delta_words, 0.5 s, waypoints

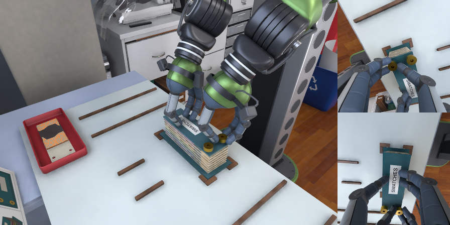R 26 351 449, 0 100 0, 69 0 72, 20, tips 0 -19 145, 12 18 146, -12 18 146. L 104 350 379, 1 100 0, -98 1 -20, 12, tips 0 15 145, 12 -14 147, -12 -14 147. Base. Camera 446, -2 60 80, 100 3 0

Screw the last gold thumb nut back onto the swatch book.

R down 2 away 1 tipaway 0 open 2t500500501i500503502m500500500 L down 1 away 2 cw 28 close 12t500497499i500504499m500503499 B500500500
